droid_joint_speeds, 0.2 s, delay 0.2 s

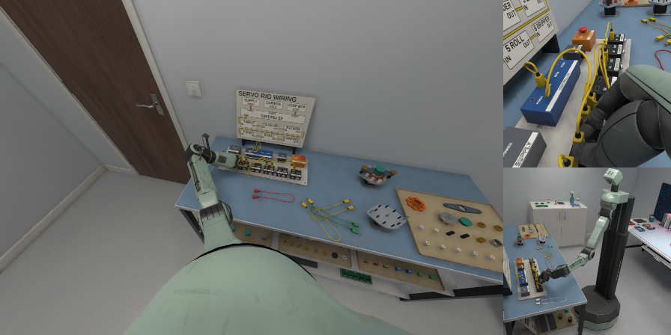R joints -17 39 59 -51 -95 139, 779 8 68, 60 -23 -77, -40 -91 -4, 0, tips 20 44 148, 22 72 150, 8 54 75, -14 51 67. Torso joints 621. Base. Head -8 50. Camera 102 -11 778, 64 -9 -76, -13 -99 0

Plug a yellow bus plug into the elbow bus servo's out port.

[-0.01, -0.12, 0.35, -0.03, -0.11, -0.13, 1.00, -0.006, -0.108, 0.041, -0.013, 0.114, 0.045, 0.000, 0.000, 0.000, 0.000, 0.000, 0.000, 0.001, 0.000, 0.000, 0.00, 0.00, 0.00]
